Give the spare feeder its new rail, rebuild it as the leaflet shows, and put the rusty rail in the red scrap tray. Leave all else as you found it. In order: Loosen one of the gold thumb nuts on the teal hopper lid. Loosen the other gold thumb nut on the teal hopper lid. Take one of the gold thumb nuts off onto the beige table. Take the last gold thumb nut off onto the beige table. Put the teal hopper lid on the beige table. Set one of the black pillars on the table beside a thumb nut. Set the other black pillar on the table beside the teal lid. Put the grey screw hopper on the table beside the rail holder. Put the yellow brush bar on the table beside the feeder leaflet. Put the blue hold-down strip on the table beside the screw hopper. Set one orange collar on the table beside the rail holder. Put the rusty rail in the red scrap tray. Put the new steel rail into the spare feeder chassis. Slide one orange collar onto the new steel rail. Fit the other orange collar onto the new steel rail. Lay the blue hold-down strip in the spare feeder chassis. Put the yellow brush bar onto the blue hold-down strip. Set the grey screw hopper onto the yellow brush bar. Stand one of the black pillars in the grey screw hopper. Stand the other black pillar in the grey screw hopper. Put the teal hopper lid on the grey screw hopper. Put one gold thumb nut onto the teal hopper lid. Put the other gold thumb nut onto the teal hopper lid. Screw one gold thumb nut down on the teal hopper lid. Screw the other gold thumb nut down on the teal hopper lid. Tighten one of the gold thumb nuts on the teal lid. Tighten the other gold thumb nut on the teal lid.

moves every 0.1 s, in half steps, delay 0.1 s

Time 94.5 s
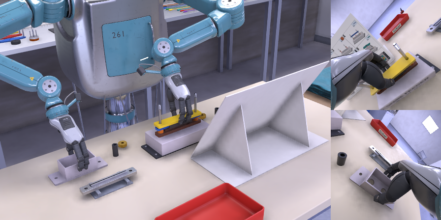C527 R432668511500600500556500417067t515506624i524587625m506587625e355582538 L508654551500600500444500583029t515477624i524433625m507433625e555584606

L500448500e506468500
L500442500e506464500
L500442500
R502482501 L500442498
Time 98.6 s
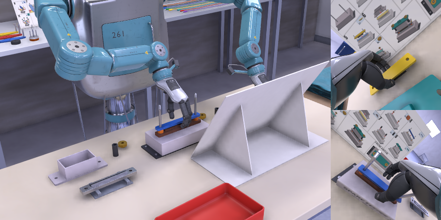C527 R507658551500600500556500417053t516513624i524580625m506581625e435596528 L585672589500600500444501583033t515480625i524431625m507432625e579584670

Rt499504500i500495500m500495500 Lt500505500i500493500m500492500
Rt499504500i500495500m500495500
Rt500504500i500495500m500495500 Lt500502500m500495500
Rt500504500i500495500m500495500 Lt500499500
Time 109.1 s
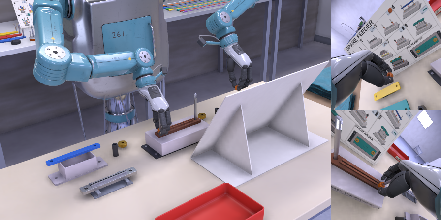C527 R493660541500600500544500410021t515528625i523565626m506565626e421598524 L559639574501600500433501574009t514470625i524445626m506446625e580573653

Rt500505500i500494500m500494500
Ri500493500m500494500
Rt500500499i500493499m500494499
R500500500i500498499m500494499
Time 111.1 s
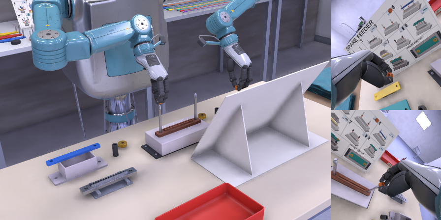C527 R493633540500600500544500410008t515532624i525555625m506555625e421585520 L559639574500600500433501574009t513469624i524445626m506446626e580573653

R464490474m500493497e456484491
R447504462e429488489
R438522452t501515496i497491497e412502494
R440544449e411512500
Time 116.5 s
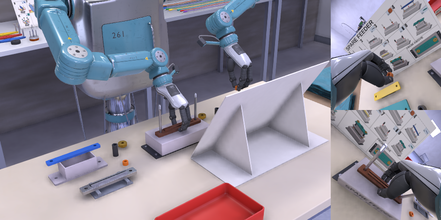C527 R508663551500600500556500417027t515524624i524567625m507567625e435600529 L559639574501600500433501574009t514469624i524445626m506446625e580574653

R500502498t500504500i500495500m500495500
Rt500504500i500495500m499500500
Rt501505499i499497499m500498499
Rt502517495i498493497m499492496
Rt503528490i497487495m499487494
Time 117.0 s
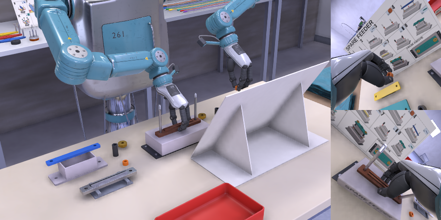C527 R508663551500600500557500417021t515528624i523564625m506564625e435600529 L559639574501600500433501574009t514469624i524445626m506446625e580574653

Rt503530489i498485495m499486494
R500494498i498485495m500485494
R500484498
R502468500
R500454500
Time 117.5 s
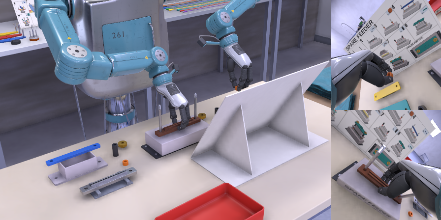C527 R507660551500600500556500417020t515528624i524563625m507563625e435599529 L559639573500600500433501574009t514469624i524445626m506446625e580574653

R500444500e506468492
R500436500e506462490
R502432500e506464490
R500432500e506468492
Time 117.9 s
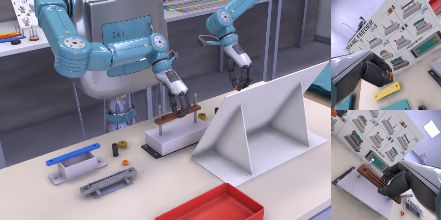C527 R507647551500600500556500417020t515528624i524563625m508563625e435592526 L559639574500600500433501574009t514469624i524445626m506446625e580573653

R500436502e507468494
R500440502e505468495
R500450500
R499462496
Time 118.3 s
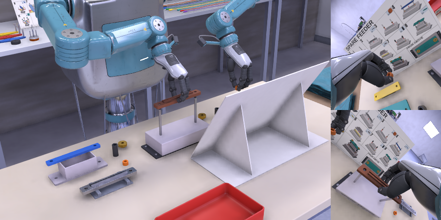C527 R507635551500600500556500417020t515528624i524563625m508563625e436586525 L559639574501600500433501574009t514469624i524445626m506446625e580573653

R490474486
R479482468500502500500 Lt501484495i497512495
R463490445
R452494426500504500500
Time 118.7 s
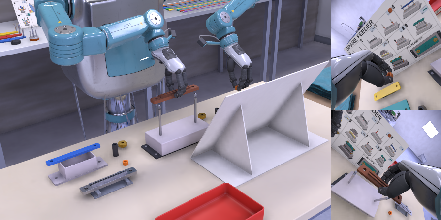C527 R503631544500600500556500417020t515528624i524563625m508563625e429584522 L559639574500600500433501574009t514469624i524445626m506446625e580573653

R445498413e412486477
R442498410500504500500e407484483
R440498410500504500500e406486489
R440498410500504500500e412488496
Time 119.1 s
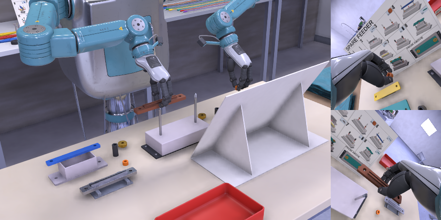C527 R491631525500600500553500415020t515528624i524563625m508563625e409581518 L559639573500600499433501574009t513469624i524446626m506446625e580573653

R443500407498504500500e418492500 Lt504483495
R449504404498504500500e431496505
R463516402500504500500e452500506
R477526401500504500500e474504504
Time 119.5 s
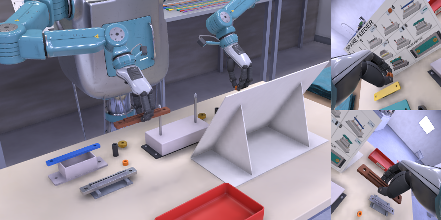C527 R480633505500600500551500414020t515528624i524563625m508563625e394580519 L559639574500600499433501574009t514469624i524445626m506446625e580573653

R489534400500504500500e494508501
R495538398500504500500e508510500
R497538400498504500500e518512499
R497538400498504499500t502530488i498486495m498486494e525516500
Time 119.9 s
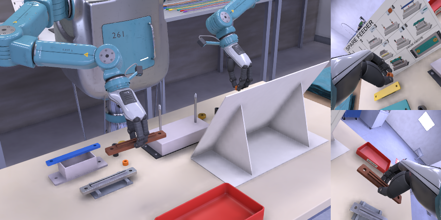C527 R478641483499600500548501413020t515528624i524563625m508563625e395582519 L559639573501600500433501574009t514469624i524445626m506446625e580573653

R498540402500504498500e534514497
R500538401498504500500
R500538401498504500500
R501538407
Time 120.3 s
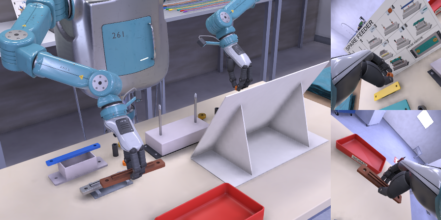C527 R478650461499600501546501411020t514528624i524563625m506563625e405586519 L559639573501600500433501574009t514469624i524445626m506446625e580574653

R500542428498502499500
R500542452498502499500
R502528477
hold
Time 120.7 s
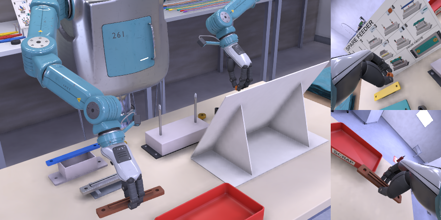C527 R477659449500600500545500411020t514528624i524563625m506564625e416591521 L559639573501600500433501574009t514469624i524445626m506446625e580574653

R502498501
hold
hold
L498500499 B501500502
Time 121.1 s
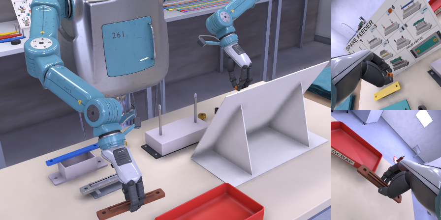C527 R477659449500600500545500411020t514528624i524563625m506564625e416591521 L559639573501600500433501574009t514469624i524445626m506446625e580574653

L493500496500502500500 B502500505
L488500493500504500500 B504500508
L483500492500506500500 B505499512
L481500490500506500500 B506499515
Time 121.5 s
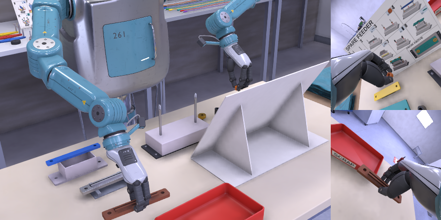C527 R483659449500600500547500412020t514528624i524563625m506564625e420591519 L559639573501600500433501574009t514469624i524445626m506446625e580574653

L476500488500506500500 B507500517
L474500486500508500500 B509500519
L474500486500508500500 B509500520
L471500485500508500500 B509499521
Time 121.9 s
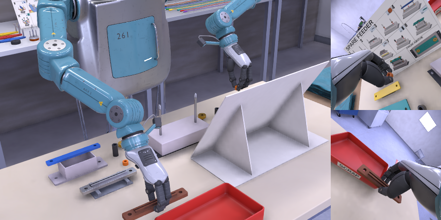C527 R496659448500600500552500415020t514528624i524563625m506564625e429591514 L559639574501600500433501574009t514469624i524445626m506446625e580574653

L469498485500510500500e496496474 B510499521
L469498485500510500500e496496474 B510500521
L473500484500508502500e496498476 B509500521
R502498501 L476502486500508502500e496502478 B508500519
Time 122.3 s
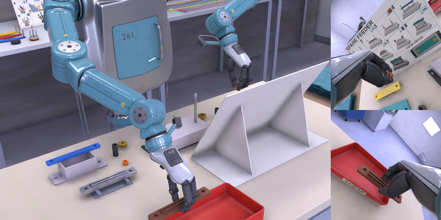C527 R510659448500600500558500418020t514528624i524563625m506564625e440591510 L559639574500600500433500574009t514469624i524445626m506446625e581574653

L476498488498508500500e497500482 B507500517
L479498491 B506499515
L483500492500504500500 B505499512
L486500493 B504500508
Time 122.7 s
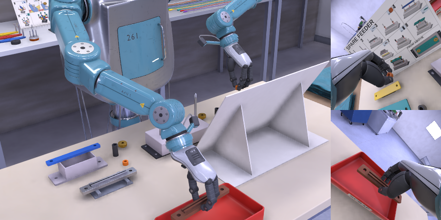C527 R520659449500600500561500421020t514528624i524563625m506564625e447591507 L559639574500600500432500574009t514469624i524445626m506446625e581574653

L493500498500502500500 B503500505
hold
L498500500
hold
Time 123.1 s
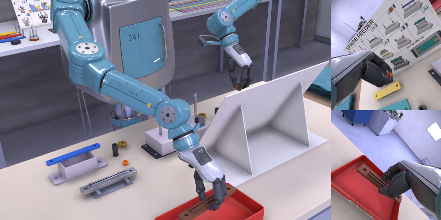C527 R523659449500600500562500422020t514528624i524563625m506564625e449591506 L559639574500600500432500574009t514469624i524445626m506446625e581574653

hold
hold
R498526500500504500500
R498552500500508500500
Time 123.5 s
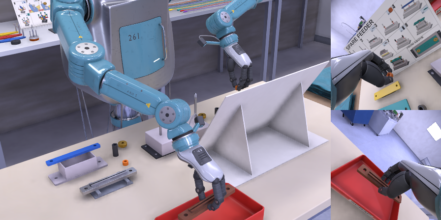C527 R522661449500600500561500421020t514528624i524563625m506564625e449592507 L559639574500600500432500574009t514469624i524445626m506446625e581574653

R498564500500508500500
R500554500500504500500
R500538500
R500518500
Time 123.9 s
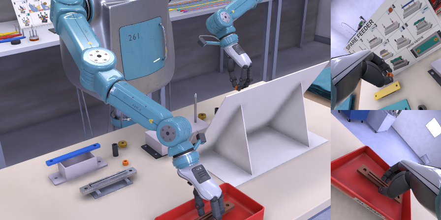C527 R522673449500600500558500419020t514528624i524563625m506564625e456599512 L559639574500600500432500574009t514469624i524445626m506446625e581574653

R500506500
hold
hold
R500500500t503522493i499490497m499488495
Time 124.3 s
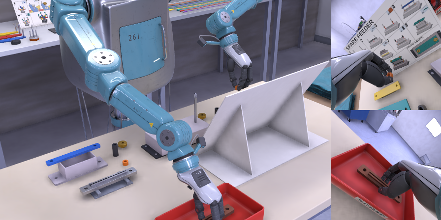C527 R522674449500600500558500419020t514528624i524563625m506564625e457599513 L559639574500600500432500574009t514469624i524445626m506446625e581574653

Rt501508498i500496499m500496498 Li497512495m500505498
Rt500499500i500501500m500501500
Rt500499500
Rt500499500i499502500m500502500
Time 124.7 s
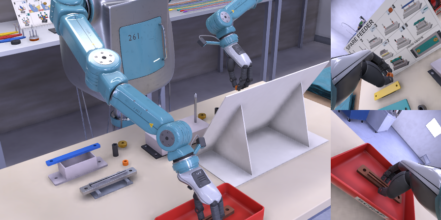C527 R522674449500600500558500419024t514526624i524564625m506565625e457599513 L559639574500600500432500574009t514469624i524445626m506445626e581574653

R500494500t500499500i500502500m500502500
R502468500t500496500i500506500m500506500
R499440502t500491500i500509500m500509500
R478428512t501493500
